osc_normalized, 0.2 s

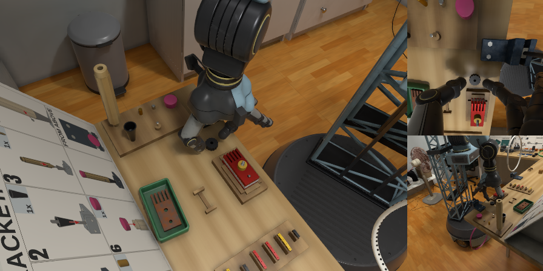R 419 -372 38, 0 0 -100, -93 37 0, 35, tips 0 -32 176, 30 124 157, 0 27 177, -30 121 160. Camera 744 -207 578, -49 -28 -83, -58 81 7

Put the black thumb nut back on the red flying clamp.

[-0.001, 0.004, -0.054, 0.000, 0.000, 0.000, 0.52, 0.000, 0.010, 0.002, 0.000, 0.000, 0.000, 0.000, 0.000, 0.000, 0.000, 0.000, 0.000]
